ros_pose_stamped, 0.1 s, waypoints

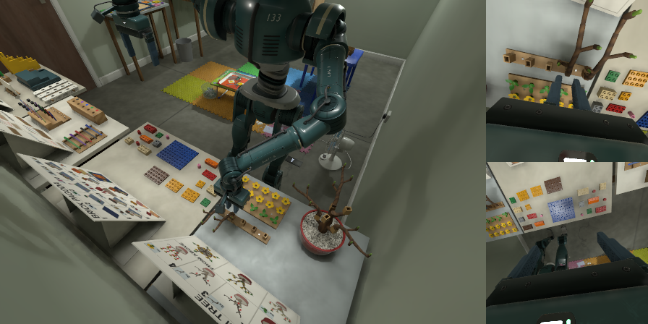R 408 -266 455, 0 0 -100, 0 -100 0, 110. L 543 184 94, 0 0 -100, 0 -100 0, 20. Base. Camera 839 421 779, -54 -36 -76, -56 83 1
right_pose: {position: {x: 0.4077, y: -0.2660, z: 0.4545}, orientation: {x: -1.000, y: 0.000, z: 0.000, w: 0.000}}
right_gripper: {position: 0.1100}
left_pose: {position: {x: 0.5427, y: 0.1840, z: 0.0945}, orientation: {x: 1.000, y: 0.001, z: 0.000, w: 0.002}}
left_gripper: {position: 0.0205}
base: {forward: 0.0000, left: 0.0000, turn_left: 0.000}

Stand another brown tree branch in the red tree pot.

right_pose: {position: {x: 0.4077, y: -0.2661, z: 0.4552}, orientation: {x: -1.000, y: 0.000, z: 0.000, w: 0.000}}
left_pose: {position: {x: 0.5424, y: 0.1812, z: 0.0751}, orientation: {x: 1.000, y: 0.000, z: 0.000, w: 0.002}}
base: {forward: -0.0006, left: 0.0002, turn_left: 0.000}
